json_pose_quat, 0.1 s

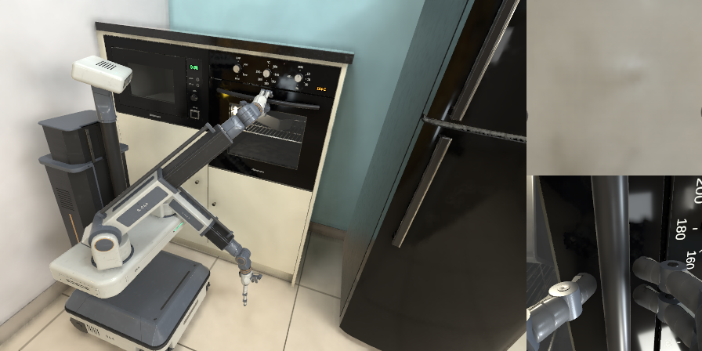R 458 402 1173, 3 100 6, 0 -6 100, 27, tips 0 -22 146, 12 22 147, -12 22 147. L 542 170 205, 23 0 -97, 0 -100 0, 126, tips 0 75 145, 12 -74 147, -12 -74 147. Camera 768 -725 1422, -22 85 -47, 95 30 11
{"right": {"position": [0.458, 0.402, 1.173], "rotation": [0.010, 0.010, 0.684, 0.729], "gripper": 0.027, "thumb": [0.000, -0.022, 0.146], "index": [0.012, 0.022, 0.147], "middle": [-0.012, 0.022, 0.147]}, "left": {"position": [0.542, 0.170, 0.205], "rotation": [0.001, -0.993, 0.000, -0.117], "gripper": 0.126, "thumb": [0.000, 0.075, 0.145], "index": [0.012, -0.074, 0.147], "middle": [-0.012, -0.074, 0.147]}}

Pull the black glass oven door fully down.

{"right": {"position": [0.457, 0.403, 1.173], "gripper": 0.018, "thumb": [0.000, -0.017, 0.146], "index": [0.012, 0.017, 0.147], "middle": [-0.012, 0.017, 0.147]}}
